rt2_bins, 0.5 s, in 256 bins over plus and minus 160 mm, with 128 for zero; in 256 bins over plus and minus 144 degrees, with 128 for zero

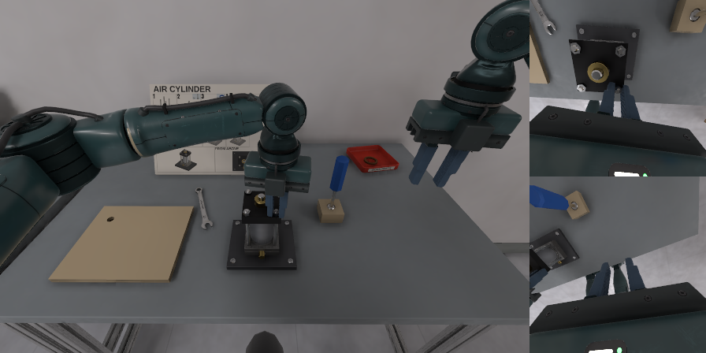R 420 -273 256, 0 0 -100, -17 -99 0, 28. L 440 -23 157, 0 0 -100, -17 -99 0, 12. Base. Head 0 38. Camera 116 0 495, 79 0 -62, 0 -100 0

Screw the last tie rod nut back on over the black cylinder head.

0 128 128 128 128 128 128 190 128 128 131 128 128 128 199 128 128 128 128 128
